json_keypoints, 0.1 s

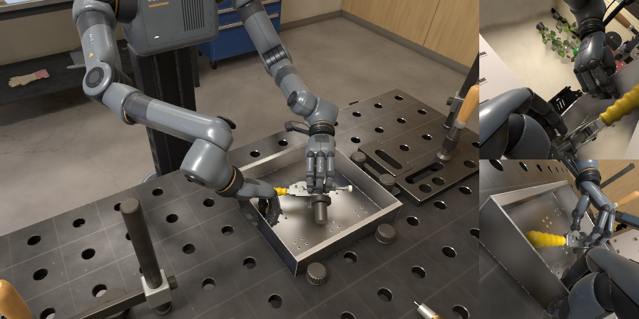R 737 -88 39, 31 1 -95, 0 100 1, 0, tips 17 40 123, 24 53 125, 6 54 125, -13 54 121. L 728 74 57, 55 -38 -75, -56 50 -66, 25, tips 15 -27 123, 25 -66 125, 6 -71 123, -14 -66 120. Camera 1157 -381 691, -64 37 -67, 50 87 0
{"right": {"points": [699.8, -88.4, 153.1, 737.1, -97.7, 39.0, 737.2, -77.7, 39.1], "thumb": [17.1, 40.2, 123.2], "index": [24.0, 52.9, 125.1], "middle": [5.6, 53.9, 124.5], "ring": [-13.2, 53.8, 121.2]}, "left": {"points": [662.3, 118.9, 146.9, 715.9, 85.0, 42.5, 740.6, 62.6, 72.1], "thumb": [15.4, -27.1, 123.4], "index": [25.2, -65.6, 125.1], "middle": [5.6, -70.7, 123.3], "ring": [-14.3, -66.5, 120.2]}}

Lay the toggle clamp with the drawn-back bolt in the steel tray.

{"right": {"points": [699.5, -89.1, 153.7, 737.0, -98.6, 39.6, 737.1, -78.6, 39.8], "thumb": [24.3, 74.2, 104.2], "index": [22.0, 29.3, 112.9], "middle": [5.6, 44.5, 119.6], "ring": [-12.2, 46.7, 118.5]}, "left": {"points": [661.0, 118.2, 146.1, 702.2, 94.9, 30.7, 742.5, 58.6, 72.8], "thumb": [17.5, -13.9, 122.9], "index": [25.8, -74.1, 125.2], "middle": [5.6, -84.6, 124.7], "ring": [-14.9, -74.9, 121.3]}}
